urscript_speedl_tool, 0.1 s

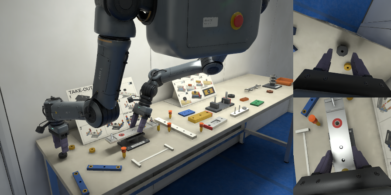R -69 538 1069, -35 89 -29, -63 0 78, 56. L -411 561 934, 0 100 0, -75 0 66, 54. Base. Camera 618, -1 33 94, 100 3 0

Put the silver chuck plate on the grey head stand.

speedl(in_tool([-0.013, -0.003, 0.023, 0.00, 0.00, 0.00]), a=5) # right
rq_move(131) # right
speedl(in_tool([0.000, 0.000, 0.000, 0.00, 0.00, 0.00]), a=5) # left
rq_move(108) # left
set_base([0.000, 0.000, 0.00])
